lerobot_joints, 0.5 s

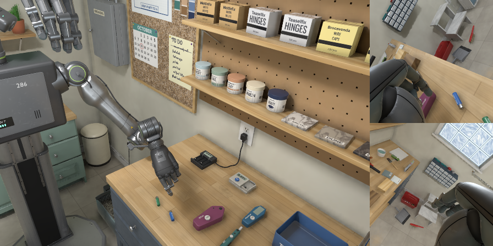R joints 127 7 30 15 -116 28, 677 54 783, 0 0 -100, 100 0 0, 114, tips 18 -13 147, 25 124 148, 5 125 149, -15 125 145, -33 123 122. L joints 21 31 120 27 -97 -6, 613 379 132, 10 26 -96, -93 37 0, 43, tips 18 -14 148, 18 -97 149, 7 -52 88, -12 -48 79, -25 -47 71. Torso joints 849. Camera 1284 -137 929, -64 57 -51, 65 76 3
{"right_j1.pos": 127.1, "right_j2.pos": 7.0, "right_j3.pos": 30.2, "right_j4.pos": 14.6, "right_j5.pos": -115.7, "right_j6.pos": 27.5, "right_grip.pos": 100, "right_thumb_x.pos": 17.8, "right_thumb_y.pos": -12.6, "right_thumb_z.pos": 147.0, "right_index_x.pos": 25.1, "right_index_y.pos": 124.1, "right_index_z.pos": 148.4, "right_middle_x.pos": 4.7, "right_middle_y.pos": 124.6, "right_middle_z.pos": 149.1, "right_ring_x.pos": -14.9, "right_ring_y.pos": 125.1, "right_ring_z.pos": 144.7, "right_little_x.pos": -33.4, "right_little_y.pos": 122.9, "right_little_z.pos": 122.4, "left_j1.pos": 20.6, "left_j2.pos": 31.3, "left_j3.pos": 120.2, "left_j4.pos": 27.2, "left_j5.pos": -96.6, "left_j6.pos": -6.5, "left_grip.pos": 38, "left_thumb_x.pos": 18.1, "left_thumb_y.pos": -13.6, "left_thumb_z.pos": 147.8, "left_index_x.pos": 18.3, "left_index_y.pos": -97.1, "left_index_z.pos": 149.2, "left_middle_x.pos": 7.3, "left_middle_y.pos": -51.7, "left_middle_z.pos": 88.4, "left_ring_x.pos": -11.6, "left_ring_y.pos": -47.7, "left_ring_z.pos": 78.6, "left_little_x.pos": -25.0, "left_little_y.pos": -46.8, "left_little_z.pos": 70.8, "t1.pos": 848.8}

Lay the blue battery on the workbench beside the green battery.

{"done": true}
